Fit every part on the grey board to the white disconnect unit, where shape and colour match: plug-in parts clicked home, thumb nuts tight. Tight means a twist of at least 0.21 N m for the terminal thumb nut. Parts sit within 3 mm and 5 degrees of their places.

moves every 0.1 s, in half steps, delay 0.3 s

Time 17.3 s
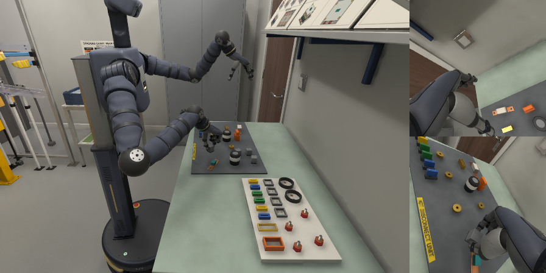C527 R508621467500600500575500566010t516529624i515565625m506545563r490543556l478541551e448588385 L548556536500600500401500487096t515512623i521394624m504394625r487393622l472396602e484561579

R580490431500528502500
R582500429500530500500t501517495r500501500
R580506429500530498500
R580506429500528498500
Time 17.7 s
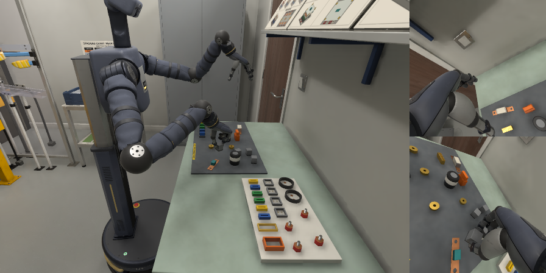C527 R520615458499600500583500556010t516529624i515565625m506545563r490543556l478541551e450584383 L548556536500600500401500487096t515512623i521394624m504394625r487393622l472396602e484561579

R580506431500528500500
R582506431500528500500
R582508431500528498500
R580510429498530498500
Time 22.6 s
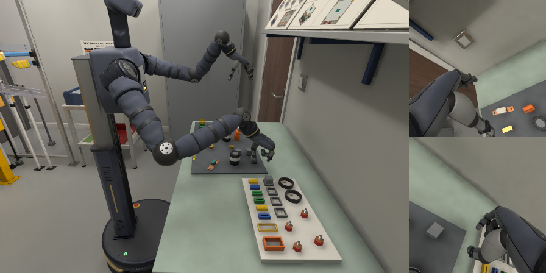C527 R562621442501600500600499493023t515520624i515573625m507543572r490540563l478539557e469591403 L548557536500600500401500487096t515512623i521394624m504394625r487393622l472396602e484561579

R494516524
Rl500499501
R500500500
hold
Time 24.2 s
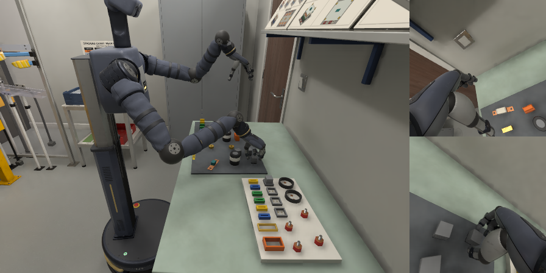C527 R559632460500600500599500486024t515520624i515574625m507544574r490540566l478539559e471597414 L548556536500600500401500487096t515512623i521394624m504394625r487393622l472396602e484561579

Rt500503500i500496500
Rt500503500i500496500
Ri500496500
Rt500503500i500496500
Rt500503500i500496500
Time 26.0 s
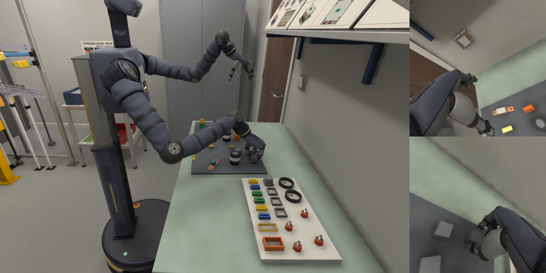C527 R559632460500600500599500486011t515528624i515563625m507544567r490540560l479540554e471597414 L548556536500600500401500487096t515512623i521394624m504394625r487393622l472396602e484561579

R500458500
R500474500m500501498r500501499l500501499
hold
hold
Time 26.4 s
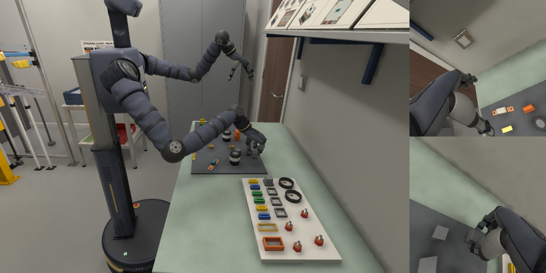C527 R559624460500600500599500486011t515528624i516563625m507544564r490541557l479540552e473596414 L548556536500600500401500487096t515512623i521394624m504394625r487393622l472396602e484561579

R502496479t502516496r499501499l500501499
R505492454500498500500
R507488431500496500500
R508486415500494500500
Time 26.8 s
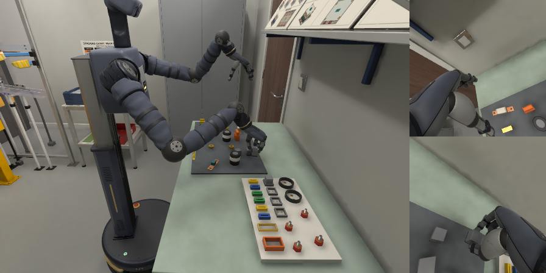C527 R559622459500600500599500486011t515528624i516563625m507545562r490541557l478541551e473595414 L548557536500600500401500487096t515512623i521394624m504394625r487393622l472396602e484561579

R510486406500494500500
R510486406500494500500
R510484408502494500500
R510484408502494500500
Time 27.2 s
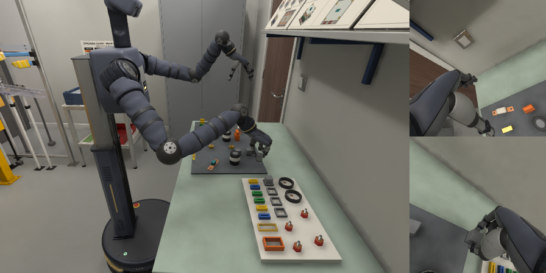C527 R561620443500600500599500489011t515528624i516563625m507545562r490542556l478542551e471592406 L548556536500600500401500487096t515512623i521394624m504394625r487393622l472396602e484561579

R510490408500496500500
R509500411500496500500
R508518419500496500500e484480473
R507536433500496500500
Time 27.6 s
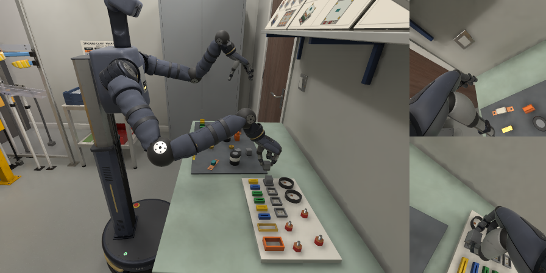C527 R564616423500600501600500494011t515528624i516563625m507545562r490542556l478542551e466586395 L548556536500600500401500487096t515512623i521394624m504394625r487393622l472396602e484561579

R504542458
R503540483
R501524496
hold
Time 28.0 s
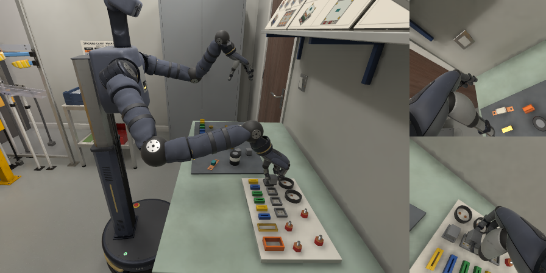C527 R565622406500600501600500497011t515528624i516563625m507545562r490542556l478542551e463582390 L548556536500600500401500487096t515512623i521394624m504394625r487393622l472396602e484561579

hold
hold
hold
R500502500500498500500t503516495r500501500
R500504500502496500500
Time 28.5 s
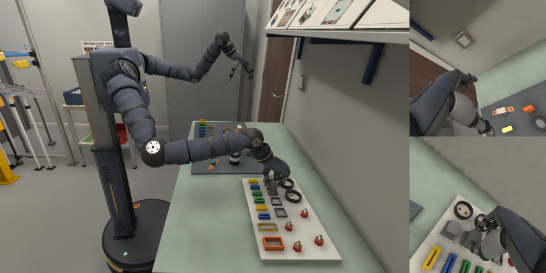C527 R566626405500600501600500497011t515528624i516563625m507545562r490542556l478542551e463584390 L548556536500600500401500487096t515512623i521394624m504394625r487393622l472396602e484561579

R498508500
R498510500
R500508502
hold
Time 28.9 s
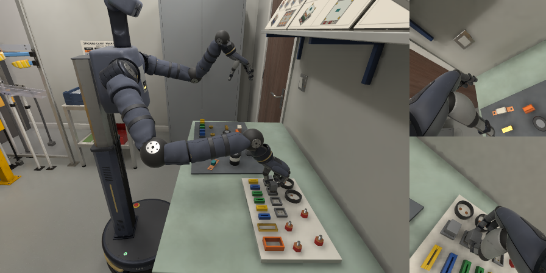C527 R566627405500600502600500499011t517528624i516564625m507545562r490543556l478542550e463584390 L548557536500600500401500487096t515512623i521394624m504394625r487393622l472396602e484561579

hold
hold
R500508500t502524491i503476490m500500501l500500501
R500516500t503531487i505469486
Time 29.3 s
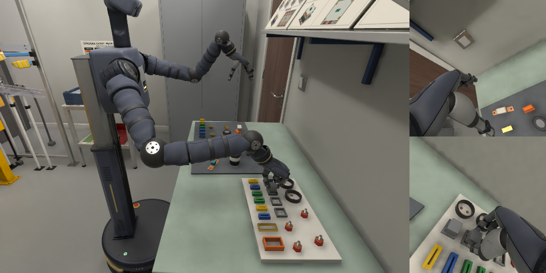C527 R565628405500600502600500498011t517528624i516564625m507545562r490543556l478542550e462584390 L548556536500600500401500487096t515512623i521394624m504394625r487393622l472396602e484561579

R498522500t504532487i506470486
R498526500t504534486i506469485l501500500
R500524500i506468485
hold
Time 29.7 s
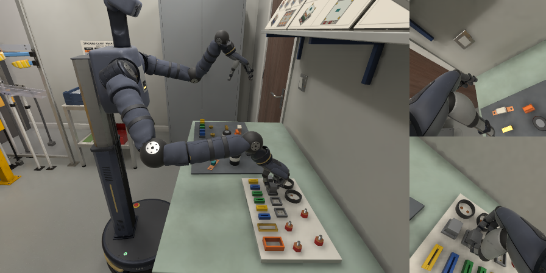C527 R565629405501600502600499499010t516528624i515563625m507545563r490543556l478542551e462585391 L547556536500600500401500487096t515512623i521394624m504394625r487393622l472396602e484561579

R500512500
R500500500
R500496500
R500494500
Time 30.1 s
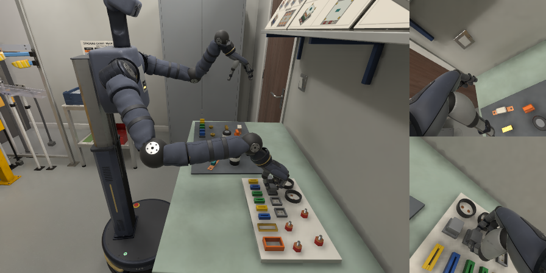C527 R565630405501600502600499499010t516529624i516563625m507545563r490543556l478542551e462585391 L547556536500600500401500487096t515512623i521394624m504394625r487393622l472396602e484561579

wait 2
R500496500500500500500t501518495i502483494
R500498500t500501500i500499500
Rt500499500i500501500
R498496502t500498500i500503500
R498480509t500497500i500503500
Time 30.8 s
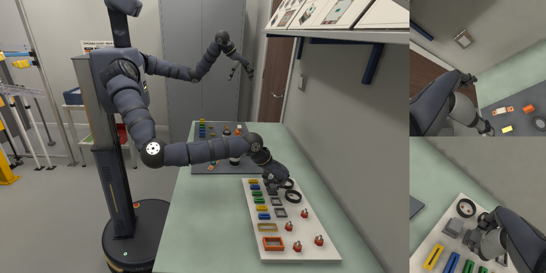C527 R565630405500600502600500499010t516528624i516563625m507545563r490543556l478542551e462585391 L548556536500600500401500487096t515512623i521394624m504394625r487393622l472396602e484561579

R496462523t500493500i500507500m500499503r500499502l500499501
R492458555500498500500t500494500i500507500m500499506r500500504l501498505
R488468584498494500500i500505500r500499503l500499503
R487484598t500499500m499500506r500498506l501498504
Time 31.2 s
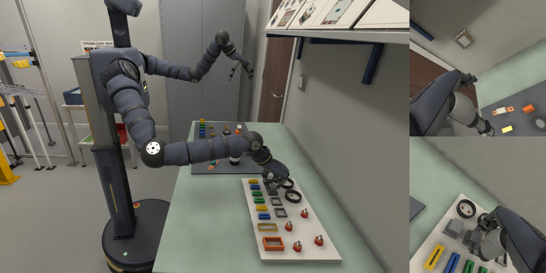C527 R565628406500600502600500499015t516525624i515567625m507545563r490543556l478542551e463584391 L548556536500600500401500487096t515512623i521394624m504394625r487393622l472396602e484561579

R487494600500496500500t499500500m499500505r500498505l501498503
R488500602500494500500r500499505
R488502602500494500500m500500502r500500502l500500502
R487502600500496500500r500500502
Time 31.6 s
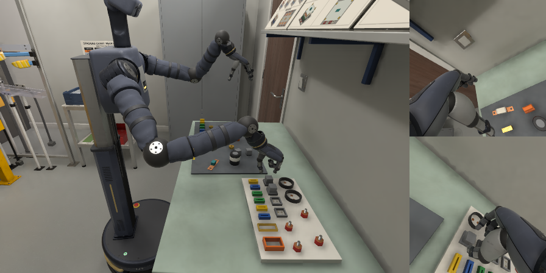C527 R563621422500600501600500501023t516520624i515573625m507544570r490541560l478540555e465586393 L548556536500600500401500487096t515512623i521394624m504394625r487393622l472396602e484561579

R487502600498496500500m500500501l500500501
R485502601498494500500l500500501
R487502600
R489504598500496500500e522512551
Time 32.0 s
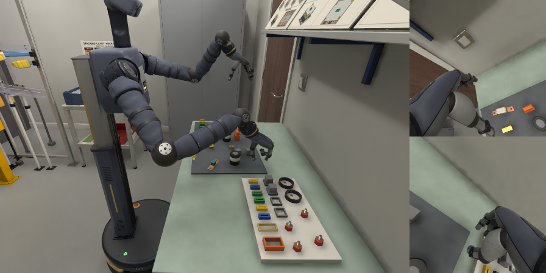C527 R560621444500600501600500505023t515520624i515573625m506544573r490540565l479539558e468591402 L548556536500600500401500487096t515512623i521394624m504394625r487393622l472396602e484561579

R488510592500496500500
R489518569500496500500
R493522546
R496514521
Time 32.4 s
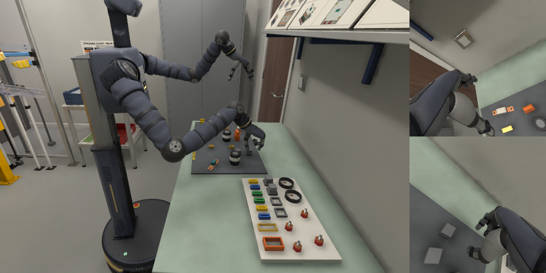C527 R558622466500600500600500508023t515520624i515573625m506543574r490540566l478539559e474594414 L548556536500600500401500487096t515512623i521394624m504394625r487393622l472396602e484561579

hold
R500500500
hold
R500502500
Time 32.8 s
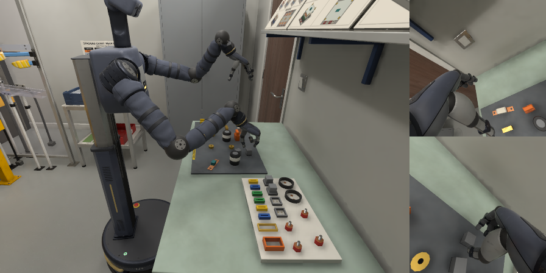C527 R556625477500600500600500510023t515520624i515573625m506543574r490540566l478539559e475596421 L548556536500600500401500487096t515512623i521394624m504394625r487393622l472396602e484561579

R500514500
R502526498
R500530500
R500526500
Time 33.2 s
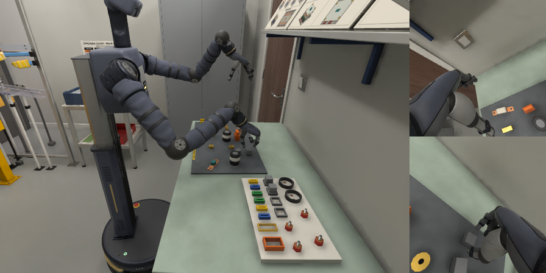C527 R556626477500600500600500510023t515520624i515573625m506543574r490540566l478539559e475597421 L548556536500600500401500487096t515512623i521394624m504394625r487393622l472396602e484561579

R500516500
hold
hold
hold
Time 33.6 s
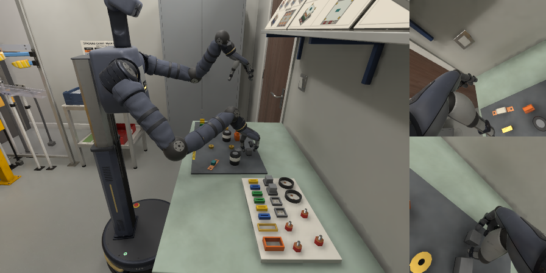C527 R556632477500600500600500510023t515520624i515573625m506543574r490540566l478539559e473598421 L548556536500600500401500487096t515512623i521394624m504394625r487393622l472396602e484561579

Rt500505500i499495500
hold
Rt500505500i500495500
Rt500504500i500494500
Rt500504500i500494500
Rt500504500i500494500
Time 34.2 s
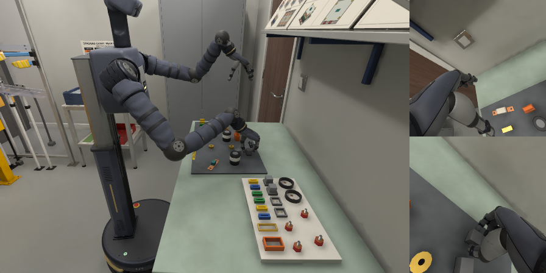C527 R556632477500600500600500510018t515523624i515570626m506543574r490540566l478539559e473598421 L548556536500600500401500487096t515512623i521394624m504394625r487393622l472396602e484561579

Rt500499500i500498500
Rt500506499i501493498m500500499r500500499
Rt501513497i502487496m500500497r500500497l501501498
Rt502518495i503483494
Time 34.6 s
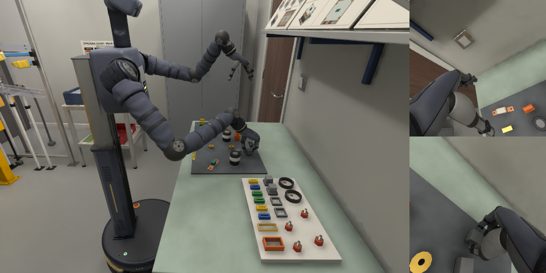C527 R556632477500600500600500510012t515527624i515565626m506543574r490540566l478539559e473598421 L548556536500600500401500487096t515512623i521394624m504394625r487393622l472396602e484561579

Rm500500497r500500497l501501497
Rt502518495i503483495m500500497r500500497
Rm500500497l500500498
Rm500500497r500500497l500500498
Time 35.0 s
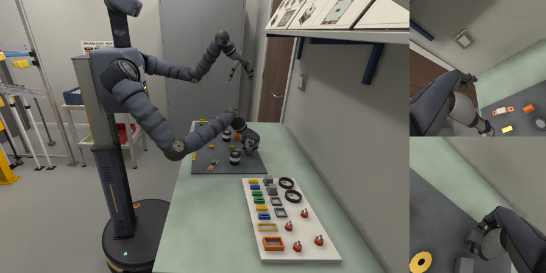C527 R556632477500600500600500510011t515527624i515563625m506544572r490540564l479539557e473598421 L548556536500600500401500487096t515512623i521394624m504394625r487393622l472396602e484561579

hold
R498488500i502483494m500500497r500501497l500501498
R500468500
R500456500m500500497r500501498l500501498
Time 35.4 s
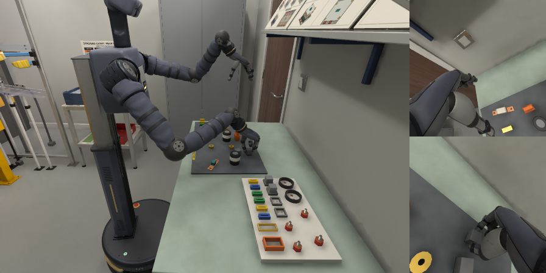C527 R556632477500600500600500510010t515528624i516563626m506544568r490540560l479540554e473598421 L548556536500600500401500487096t515512623i521394624m504394625r487393622l472396602e484561579

R500456500
R500466500m500501498r500501498l500501498
R500484500
hold
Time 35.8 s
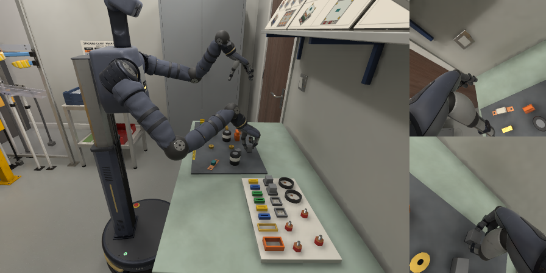C527 R556625477500600500600500510011t515528624i517563626m506544564r490541558l478541552e475596421 L548556536500600500401500487096t515512623i521394624m504394625r487393622l472396602e484561579

hold
R501496475r499501499
R506494446500502500500
R509492421500504500500
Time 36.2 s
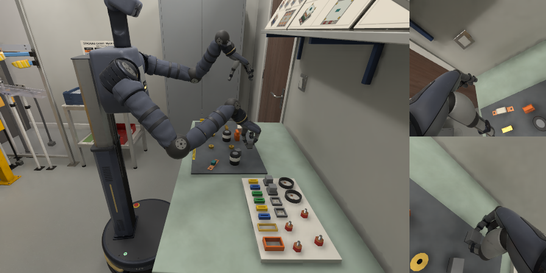C527 R556622477500600500600500510011t515528624i516563626m506545563r490542556l478542551e476596421 L548556536500600500401500487096t515512623i521394624m504394625r487393622l472396602e484561579

R510490404500504500500e482482438
R510488396502504500500
R510488396502504500500t503518494
R510490396500504500500
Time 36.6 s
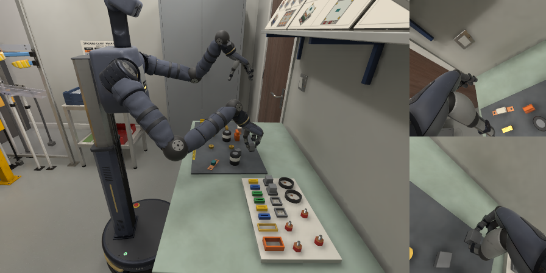C527 R557621467500600500600500508011t515528624i516563626m506545563r489543556l478542551e474595414 L548556536500600500401500487096t515512623i521394624m504394625r487393622l472396602e484561579

R512488396500506500500
R512488396
R510490396500504500500
R510488398500506500500
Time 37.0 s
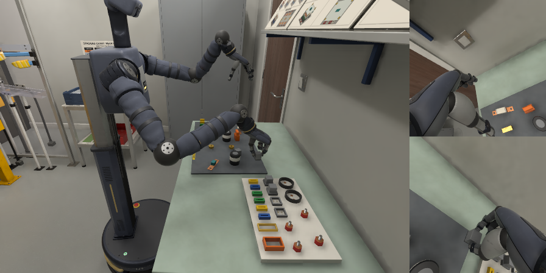C527 R560619444500600500600500505011t516528624i516563626m506545563r489543556l478542551e469590401 L548556536500600500401500487096t515512623i521394624m504394625r487393622l472396602e484561579

R510488398500506500500
R510492398500504500500
R510500398500504500500
R510518406500504500500
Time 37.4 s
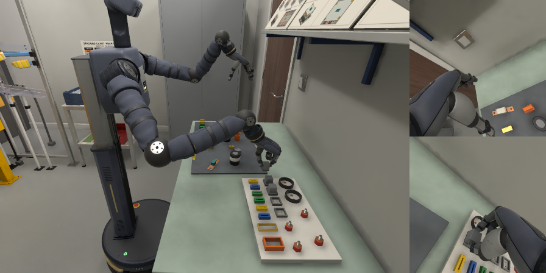C527 R562616421500600501600500501011t516528624i516563626m506545563r489543556l478542551e464585392 L548556536500600500401500487096t515512623i521394624m504394625r487393622l472396602e484561579

R509536421500504500500
R504546450
R502544477
R499528494
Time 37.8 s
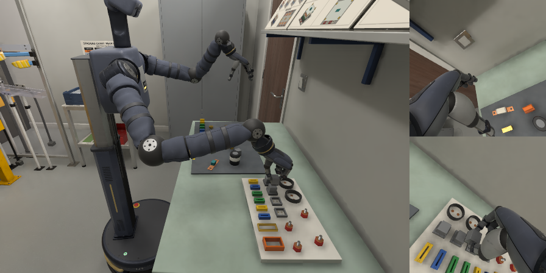C527 R565617399500600501600500498011t516528624i516563626m506545563r489543556l478542551e462580387 L548556536500600500401500487096t515512623i521394624m504394625r487393622l472396602e484561579

hold
hold
hold
R500502500498498498500
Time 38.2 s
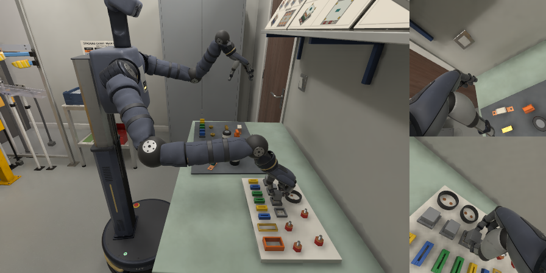C527 R565626392500600501600500497011t516528624i516563626m506545563r489543556l478542551e462582388 L548557536500600500401500487096t515512623i521394624m504394625r487393622l472396602e484561579

R502504500498496498500
R502508500500496500500
R500510502
R500508502
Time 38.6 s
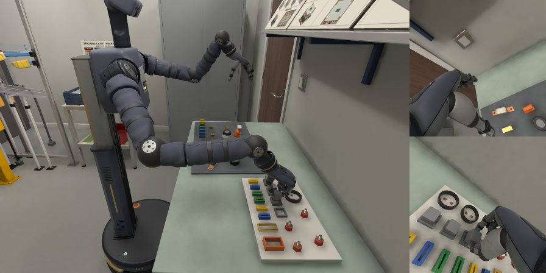C527 R565626392500600501600500498011t516528624i516563626m506545563r489543556l478542551e461582388 L548556536500600500401500487096t515512623i521394624m504394625r487393622l472396602e484561579

hold
hold
hold
hold
